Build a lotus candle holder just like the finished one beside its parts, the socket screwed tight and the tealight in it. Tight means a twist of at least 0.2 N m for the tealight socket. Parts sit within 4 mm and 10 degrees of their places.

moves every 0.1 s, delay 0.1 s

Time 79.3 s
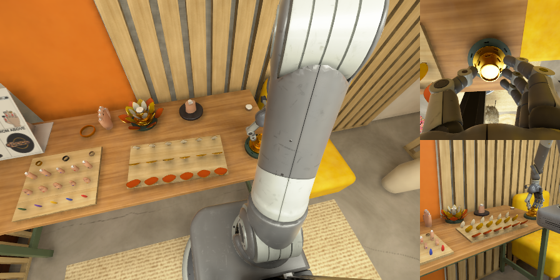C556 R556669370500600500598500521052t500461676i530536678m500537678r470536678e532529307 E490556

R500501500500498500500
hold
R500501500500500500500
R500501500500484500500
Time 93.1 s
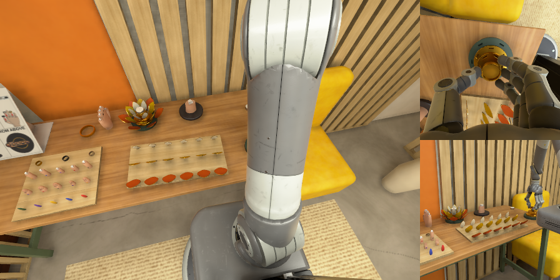C556 R556670370500600500506500400040t500470676i530524677m500533678r470524677e521532310 E490556

R501501499500555500500t500510497i500498499m500491498r500498499
R500501499500555500500
R500501499500543500500
R500501499500520500500
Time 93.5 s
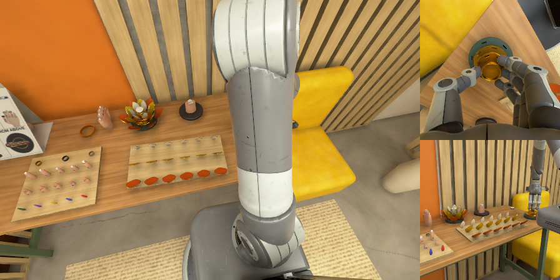C556 R557670370500600500434500425040t500470676i530522676m500533678r470522676e512534312 E490556

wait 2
Rt500507498m500493498
Rt500502499m500498499
Rt500499500i500501500m500501500r500501500
Rt500498500i500503500m500502500r500502500
Rt500497500i500504500m500504500r500504500
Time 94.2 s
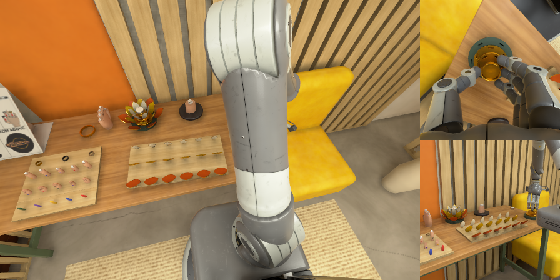C556 R556670370500600500431500428043t500468676i530523676m500534678r470523676e512534313 E490556

Rt500496500i500505500m500505500r500505500
Rt500493500i500510501r500510501
Rt500495500i500509501m500501500r500510501
Ri500508501m500499500r500508501
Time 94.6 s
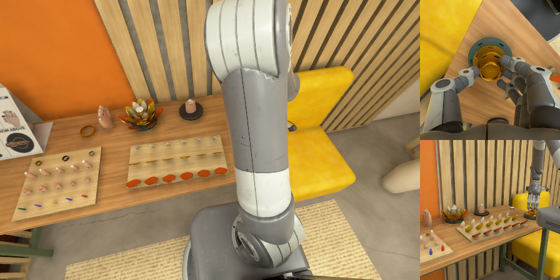C556 R556670370500600500431500427052t500462676i530532677m500538678r470532677e512534312 E490556

Ri500504501
R500501500500496500500r500502501
R500502500500477500500m500499500
R500502500500456500500i500501500
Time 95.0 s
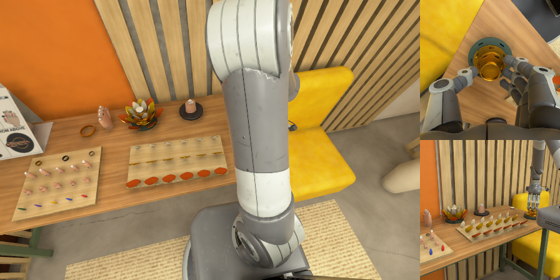C556 R556670370500600500443500418052t500461676i530536678m500537678r470536678e514534312 E490556

R500501500500446500500
R500500500500445500500
R500501500500445500500
R500501500500445500500
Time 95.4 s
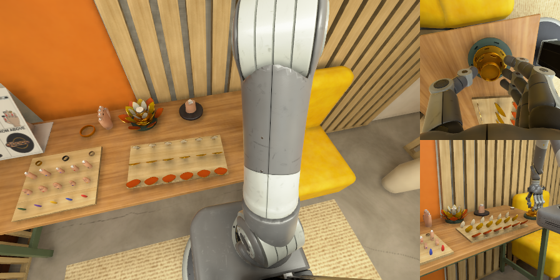C556 R556670370500600500524500403052t500461676i530537678m500537678r470536678e522531310 E490556

R500501500500445500500
R500501500500446500500
R500501500500447500500
R500501500500447500500
